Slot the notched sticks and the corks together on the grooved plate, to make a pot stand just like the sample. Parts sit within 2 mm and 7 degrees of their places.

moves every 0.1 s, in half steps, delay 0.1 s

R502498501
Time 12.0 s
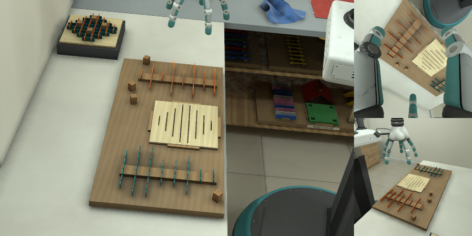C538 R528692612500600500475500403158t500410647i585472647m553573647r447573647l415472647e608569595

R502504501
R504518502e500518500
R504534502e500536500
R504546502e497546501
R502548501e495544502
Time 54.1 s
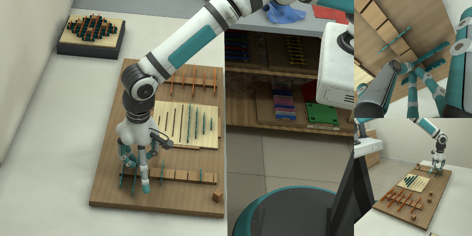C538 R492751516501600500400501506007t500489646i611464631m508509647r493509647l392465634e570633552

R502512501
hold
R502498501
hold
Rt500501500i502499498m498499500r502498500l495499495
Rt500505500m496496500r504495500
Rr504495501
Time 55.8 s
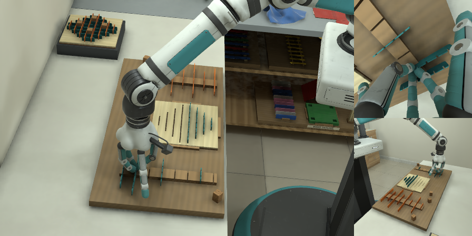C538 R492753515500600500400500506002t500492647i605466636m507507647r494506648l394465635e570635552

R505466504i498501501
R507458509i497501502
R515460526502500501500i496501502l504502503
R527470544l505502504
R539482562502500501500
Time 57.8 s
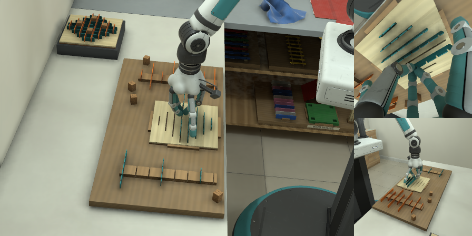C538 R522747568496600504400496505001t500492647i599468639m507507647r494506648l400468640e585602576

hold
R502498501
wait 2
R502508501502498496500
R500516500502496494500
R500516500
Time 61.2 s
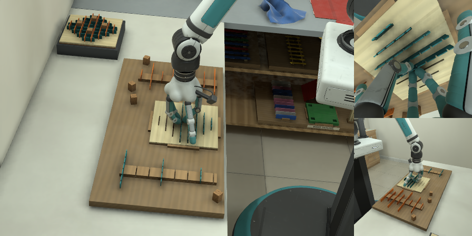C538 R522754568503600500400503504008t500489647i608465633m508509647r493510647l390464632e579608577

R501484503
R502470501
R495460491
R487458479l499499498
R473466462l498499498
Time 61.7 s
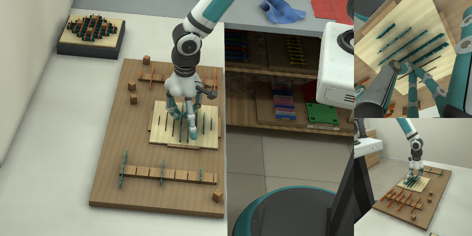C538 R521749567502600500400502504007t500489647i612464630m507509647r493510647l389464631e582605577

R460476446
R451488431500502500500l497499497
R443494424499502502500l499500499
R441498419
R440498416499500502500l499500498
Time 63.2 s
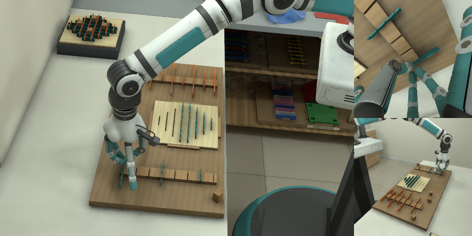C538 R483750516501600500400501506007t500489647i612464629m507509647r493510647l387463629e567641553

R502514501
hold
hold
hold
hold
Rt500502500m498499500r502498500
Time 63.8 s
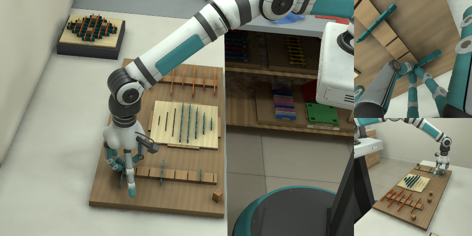C538 R483754516500600500400500505007t500489647i612464629m507509647r493510647l387463629e566643553

Rt500505500m496496500r504496500
Rr504495500
Rt500505500m495494502r505494501
Rt500502498m496496499r504496499
Rt500504497i496501504m496497495r504496495l503501502
Ri494502505l505502504
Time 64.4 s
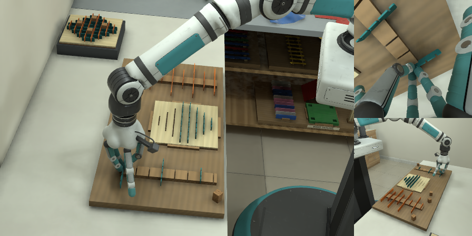C538 R483753516499600500400499506002t500491648i612464629m506506651r493507650l387463629e566643553

Ri494502505l505502505
Ri495502504l506502505
Ri494502504l506502505
R504494502i494502504
R504486502l504501503
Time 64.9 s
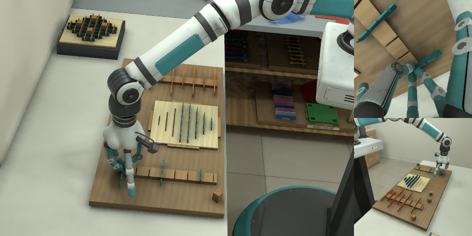C538 R483754516500600500400500506002t500492646i605466636m506507647r493507647l395466636e566643553

R501476503i497501502
R505464504l502501501
R509458510
R520460526
R531470546502500501500l501500501
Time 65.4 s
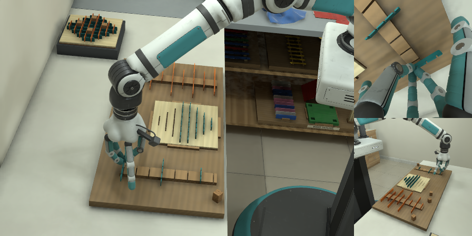C538 R484747517499600500400499505002t500492646i600468639m506507647r493507647l400467639e568638554

R541480563
R547490574502500501500
R553496581
R557498585504500502500l500500499
R560498588l499500499
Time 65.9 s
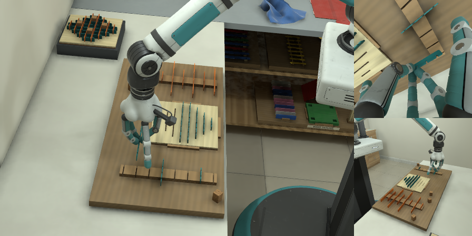C538 R494743533498600501400498506002t500492646i600468639m506507647r493507647l400467640e573621561

R558498588l500500499
R556498584502500501500
R553498581504502502500
R548498572
R541500563503500499500
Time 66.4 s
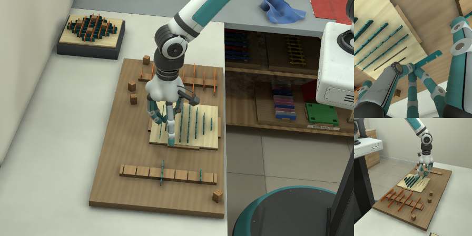C538 R509743556497600503400497506002t500492646i600468639m506507647r494507647l401468639e580608571

R535506552l500500501
R529512540502500501500
R518518525
R510520513502500501500
R505514504
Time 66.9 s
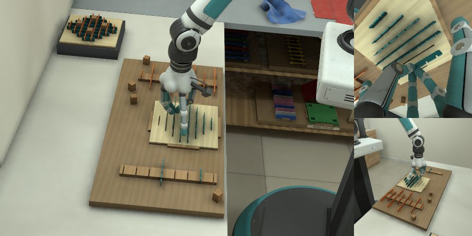C538 R516746568496600504400496506002t500492646i600468639m506507647r494507647l400467640e583604577

hold
hold
hold
hold
R500508500500500496500
R500516500500500494500
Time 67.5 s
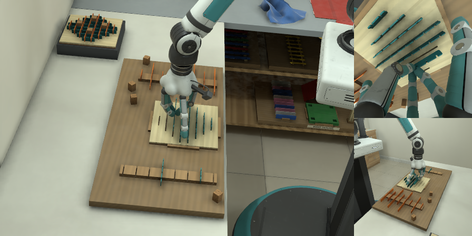C538 R517748569496600505400496506002t500492646i600468639m506507647r494507647l401467640e582605576

R502518501500500496500
R502510501
R503508503
R503508503
R502508501498500499500
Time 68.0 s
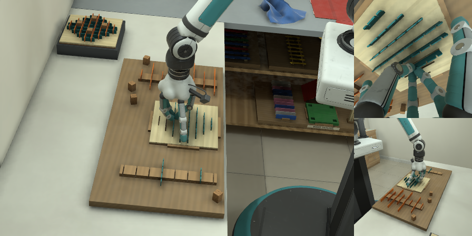C538 R517752569500600505400499506002t500492646i600468639m506507647r494507647l401467640e579609576

R502506501496500500500
R502502501
R503500499496500498500
R501500498495500496500
R499500502496500494500
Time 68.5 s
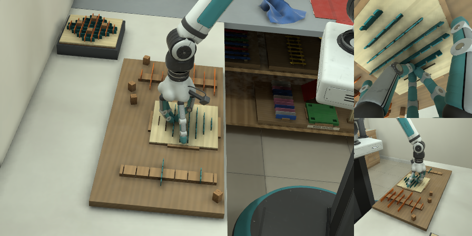C538 R517754568500600502400500506002t500492646i600468639m506507647r494507647l401467640e578610577

R501498503
R502498501499500497500
R504498502498500499500
R502498501
hold
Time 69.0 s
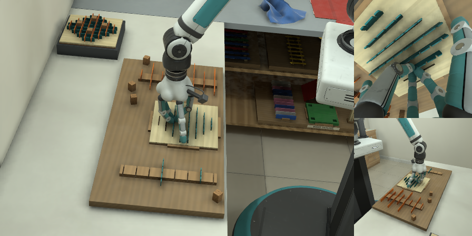C538 R516754568504600500400504506002t500492646i600468639m506507647r493507647l401467640e577611577

Rt500502498m497497498r503497498
Rt500501499m499499499r501499499
Rt500499500m500501500r500501500
Rm501501500r500501500
Rt500499500r500501500
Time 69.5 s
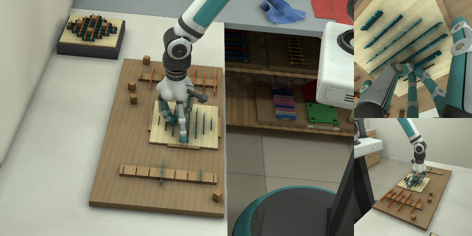C538 R516754568503600500400503506004t500491646i600468639m507508647r493508648l401467640e577611577

Rt500499500m501501500r499501500
Rt500498500
hold
Ri506498496r500501499l494498495
Ri509497494m499500499r501500499l490497493
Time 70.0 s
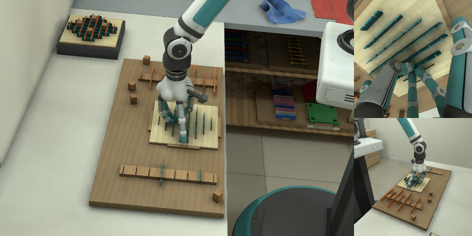C538 R516754568503600500400503506007t500489646i600468639m508509647r492509648l401467640e577611577

Ri509497493l489497492
Ri507497494r501500500l492498493
Ri505498496l496499496
R502496501l497499497
R503484503l498499498
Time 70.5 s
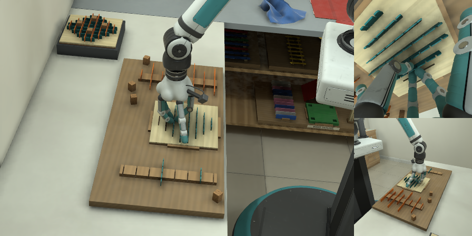C538 R516754568503600500400503506007t500489646i611464631m507509646r492509647l391465633e577611577

R502470501i501500499
R500458489l496499496
R498456473l496499496
R495466450
R491478429501500503500
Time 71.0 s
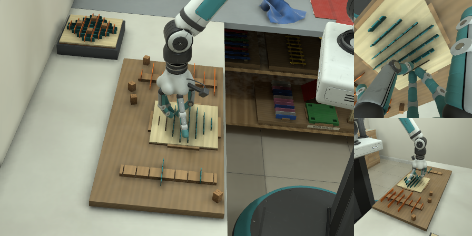C538 R516746566503600500400503506007t500489646i611464631m507509646r492509647l390465632e580607577

R489490413
R488494404499500502500
R488498399
R487498397499500502500
R488498399
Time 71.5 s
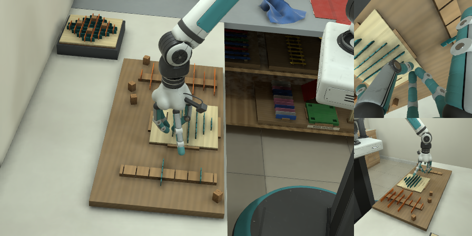C538 R513744542502600500400502506007t500489646i611464631m507509646r492509647l390465632e581609565

R488498404498500504500
R490504415
R491514429
R494528452
R498536475
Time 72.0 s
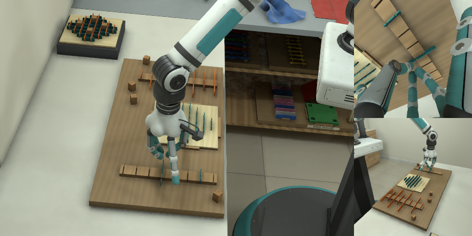C538 R509745518500600501400500506007t500489646i611464631m507509646r492509647l390465632e579617554

R501536492
R502528501
R504514502
hold
hold
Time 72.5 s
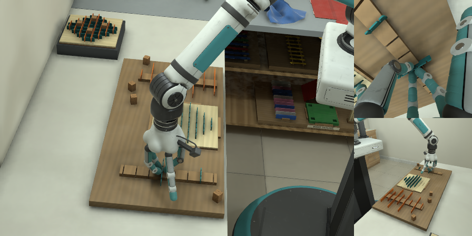C538 R509754515500600500400500506007t500489646i611464631m507509646r492509647l390465632e577623551

R501498503
Rt500502500m498499500r502499500l497499497
Rt500505500m496497500r504496500
hold
Rt500505500m495495502r505494502
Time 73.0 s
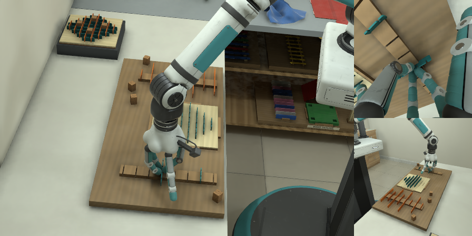C538 R509754515500600500400500506004t500491647i611464631m507508647r493508648l390465632e576623551

Rt500502498i501500499m496496500r504495499
Rt500504497i499500501m496496496r504496495l500500499
Ri497501502m496497494l502500501
Ri497501503l502500502
Ri497501503l501500501
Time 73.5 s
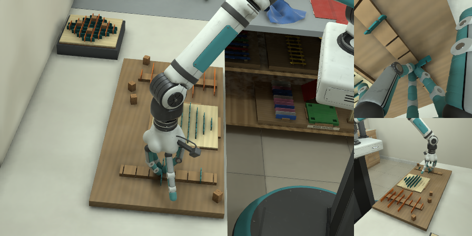C538 R509754515500600500400500506001t500492647i609465633m506507648r494507648l394466635e576623551

Ri495502504
R502494501i497501502
R502486501l501500500
R504476502
R502464505
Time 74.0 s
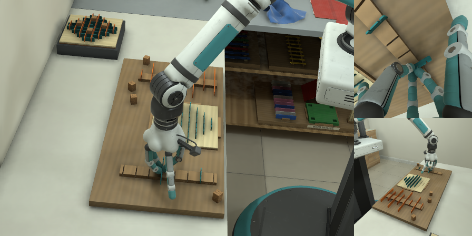C538 R509752515500600500400500506002t500492646i601467639m507507647r494507647l395466636e577623551

R503456514l504502503
R503460534501500503500l505502504
R506472559
R506484578502500501500
R507492592502500501500
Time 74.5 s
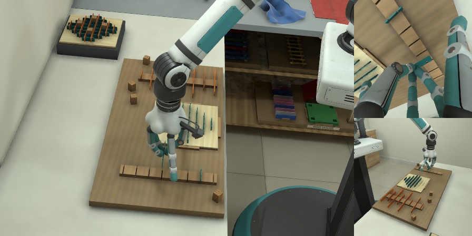C538 R509744524499600500400499506002t500492646i601467639m507507647r494507647l400467639e580615555

R507496601504500502500
R508498605
R508498603504500502500
R508498599
R506498589504500502500
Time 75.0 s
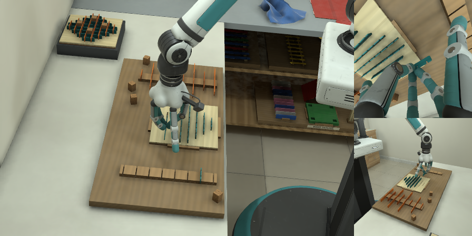C538 R511743553498600503400498506002t500492646i601467639m507507647r494507647l400468640e581608570

R505500580
R505506565
R506512552502500501500
R504518532
R503520514
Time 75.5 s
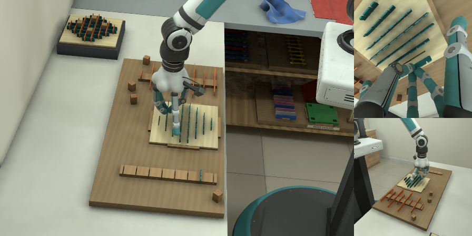C538 R511746569497600504400497506002t500492646i601467639m507507647r494507647l400468640e580607577

R503514503501500503500
hold
hold
hold
hold
R502508501500500496500
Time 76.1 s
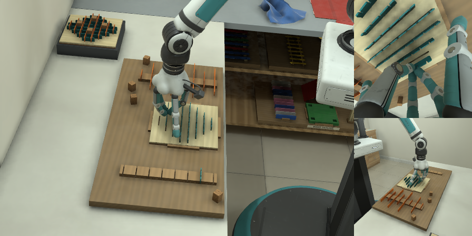C538 R511748569496600505400496506002t500492646i601467639m507507647r494507647l400468640e579608577

R502516501499498493500
R501518503
R499510502
R502508501
R502508501
